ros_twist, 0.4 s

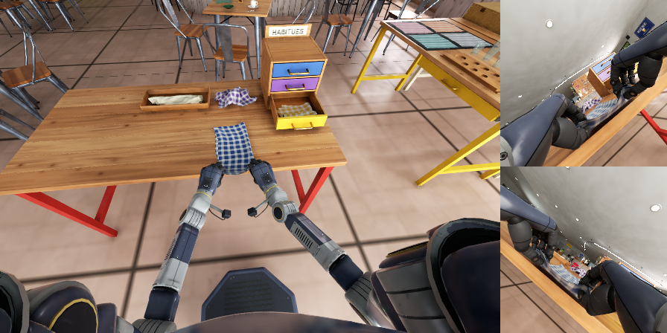R 542 -55 23, 72 26 -65, 61 22 76, 0, tips 17 47 120, 23 59 126, 4 59 125, -13 53 122, -27 55 109. L 543 64 25, 72 -27 -64, -60 22 -77, 0, tips 16 -43 122, 19 -56 126, 4 -52 124, -12 -48 121, -27 -49 110. Base. Head -6 54. Camera 105 -7 662, 58 -6 -81, -10 -100 0

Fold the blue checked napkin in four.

right_twist: {linear: {x: 0.021, y: 0.000, z: 0.078}, angular: {x: 0.00, y: 0.02, z: 0.00}}
right_gripper: {position: 0.000}
right_thumb: {thumb_x: 0.000, thumb_y: 0.000, thumb_z: 0.000}
right_index: {index_x: 0.000, index_y: 0.000, index_z: 0.000}
right_middle: {middle_x: 0.001, middle_y: -0.003, middle_z: 0.000}
right_ring: {ring_x: 0.000, ring_y: -0.002, ring_z: 0.000}
right_little: {little_x: 0.000, little_y: -0.002, little_z: 0.000}
left_twist: {linear: {x: 0.023, y: -0.001, z: 0.076}, angular: {x: 0.00, y: 0.03, z: 0.00}}
left_gripper: {position: 0.000}
left_thumb: {thumb_x: 0.000, thumb_y: 0.000, thumb_z: 0.000}
left_index: {index_x: 0.000, index_y: 0.000, index_z: 0.000}
left_middle: {middle_x: 0.000, middle_y: 0.000, middle_z: 0.000}
left_ring: {ring_x: 0.000, ring_y: 0.000, ring_z: 0.000}
left_little: {little_x: 0.000, little_y: 0.000, little_z: 0.000}
cmd_vel: {linear: {x: 0.000, y: 0.000}, angular: {z: 0.000}}
head: {pan: 0.00, tilt: 0.00}
